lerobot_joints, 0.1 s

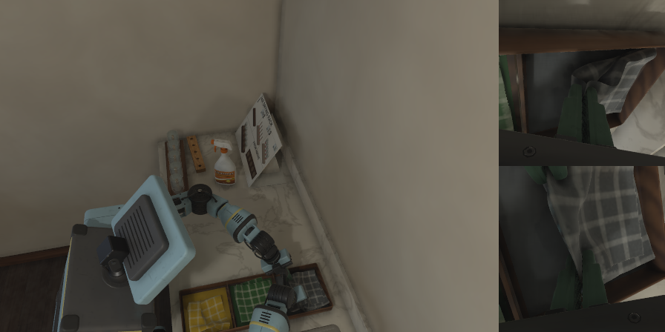R joints 111 20 -92 74 -108 59 -35, 682 -58 36, 46 24 -85, 88 0 48, 4. L joints 113 20 -92 77 -105 57 147, 667 31 52, 45 -31 -84, 88 0 47, 3. Torso joints 425. Base. Camera 348 -629 1396, 16 68 -71, 97 -23 1
{"right_j1.pos": 111.4, "right_j2.pos": 19.9, "right_j3.pos": -91.7, "right_j4.pos": 73.6, "right_j5.pos": -107.9, "right_j6.pos": 58.8, "right_j7.pos": -34.9, "right_grip.pos": 4, "left_j1.pos": 113.2, "left_j2.pos": 19.8, "left_j3.pos": -92.4, "left_j4.pos": 76.8, "left_j5.pos": -105.1, "left_j6.pos": 56.5, "left_j7.pos": 146.9, "left_grip.pos": 3, "t1.pos": 424.9, "forward.pos": 0.0, "left.pos": 0.0, "turn_left.pos": 0.0}

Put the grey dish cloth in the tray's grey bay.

{"right_j1.pos": 111.2, "right_j2.pos": 20.6, "right_j3.pos": -91.5, "right_j4.pos": 75.0, "right_j5.pos": -106.9, "right_j6.pos": 59.7, "right_j7.pos": -34.5, "right_grip.pos": 0, "left_j1.pos": 112.5, "left_j2.pos": 20.8, "left_j3.pos": -92.7, "left_j4.pos": 79.4, "left_j5.pos": -105.9, "left_j6.pos": 56.7, "left_j7.pos": 148.8, "left_grip.pos": 1, "t1.pos": 424.8, "forward.pos": 0.0, "left.pos": -0.1, "turn_left.pos": 0.0}
